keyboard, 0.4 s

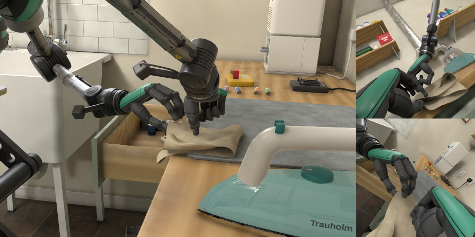R 49 276 781, 5 97 22, 18 -22 96, 0, tips 21 44 80, 17 48 125, 6 44 74, -10 40 67, -22 39 60. L -5 267 815, 76 48 -44, -42 88 24, 17, tips 15 -30 124, 21 -63 125, 4 -63 125, -13 -61 122, -27 -64 110. Camera 471, 1 31 95, 100 -3 0

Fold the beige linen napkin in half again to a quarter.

L> a3 f3 w2 x12 thumb 0 -5 0 index 0 5 0 middle 0 7 0 ring 0 7 0 little 0 8 -1
